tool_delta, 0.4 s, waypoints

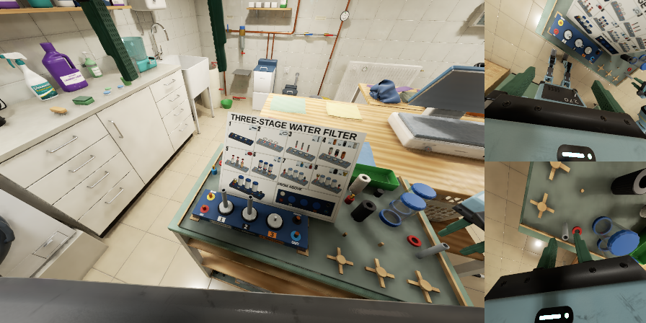R 506 401 138, -1 100 0, -36 0 93, 33. L -87 58 234, 8 100 -5, 100 -7 7, 110. Base. Head 3 45. Camera 1392, 0 71 71, 100 0 0

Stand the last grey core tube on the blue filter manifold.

R493497511500499501500 L500500499500500500500 B500500500
